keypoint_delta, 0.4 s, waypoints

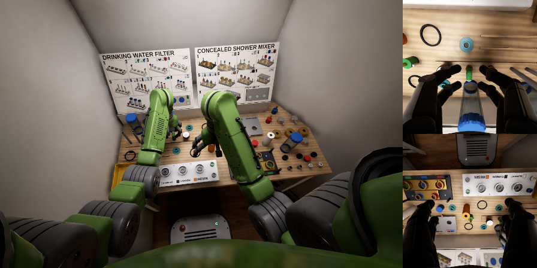R 46 591 286, 0 100 0, -99 0 -12, 126, tips 18 -74 147, 18 74 147, -18 74 147, -18 -74 147. L -154 735 441, 0 100 0, -99 0 -11, 33, tips 18 25 147, 18 -24 146, -18 -24 146, -18 24 146. Base. Camera 838, 0 86 51, 100 0 0

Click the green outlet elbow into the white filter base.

R500500501 L500557500498500498507500499t500500500i500500500m500500500r500500500 B500500500
